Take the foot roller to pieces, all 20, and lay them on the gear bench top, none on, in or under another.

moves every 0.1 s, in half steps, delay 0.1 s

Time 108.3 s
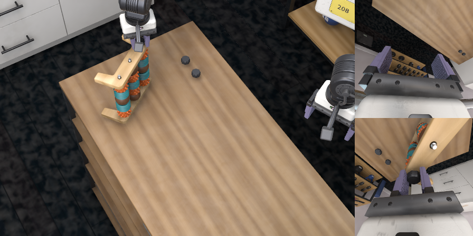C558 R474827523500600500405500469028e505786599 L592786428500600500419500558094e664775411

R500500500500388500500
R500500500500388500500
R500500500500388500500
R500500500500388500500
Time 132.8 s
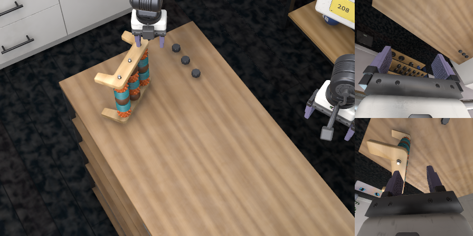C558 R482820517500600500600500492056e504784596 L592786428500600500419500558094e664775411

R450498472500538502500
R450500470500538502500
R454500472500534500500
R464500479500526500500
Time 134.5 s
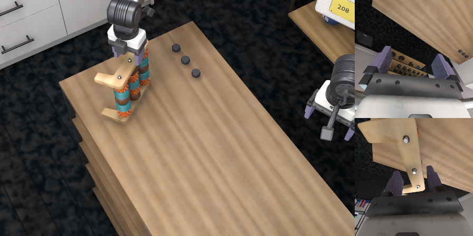C558 R467826508500600500591500458056e501786582 L592786428500600500419500558094e664775411

R500534500
R500518500
R500506500
R500500500
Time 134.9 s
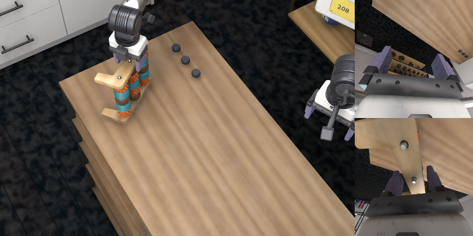C558 R467832508500600500591500458056e502788583 L592786428500600500419500558094e664775411

R500500500500500500472
hold
hold
hold
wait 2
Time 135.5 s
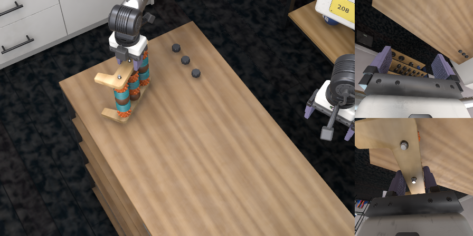C558 R468832509500600500591500458040e502788583 L592786428500600500419500558094e664775411

hold
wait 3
R500500500500490500500
R500500500500480500500
R500500500500472500500
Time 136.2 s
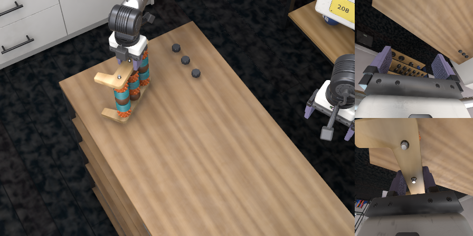C558 R467832509500600500592500460040e502788583 L592786428500600500419500558094e664775411

R500500500500464500500
R500500500500462500500
R500500500500460500500
R500500500500460500500e500492502
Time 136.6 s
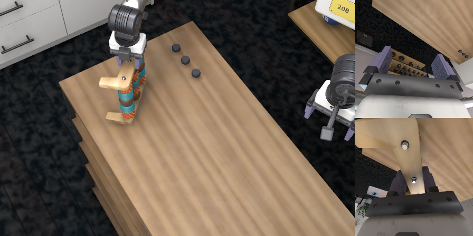C558 R467832509500600500598500482040e502789583 L592786428500600500419500558094e664775411

R500500500500462500500
R500500500500462500500
R502500498500462500500
R502500498500462500500
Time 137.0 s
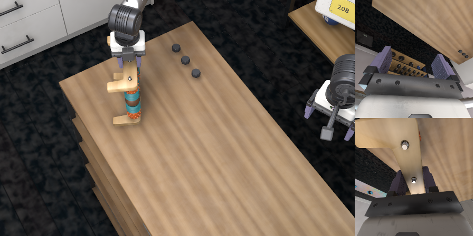C558 R467832509500600500600500510040e501788583 L592786428500600500419500558094e664775411

R500500500500462500500
R500500500500462500500
R500500500500462500500
R500500500500468500500
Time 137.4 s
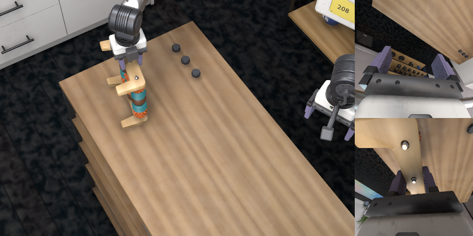C558 R468832509500600500593500536040e501788583 L592786428500600500419500558094e664775411

R500500500500478500500
hold
R500500500500496500500
hold
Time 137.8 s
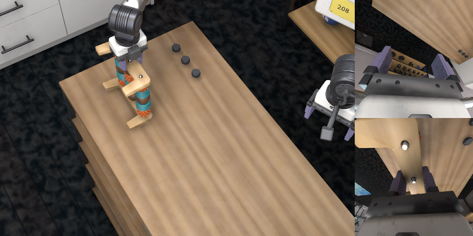C558 R468832509500600500587500550040e501788583 L592786428500600500419500558094e664775411

hold
R500474500
R500446500
R502424498500496500500
R507424493500494500500
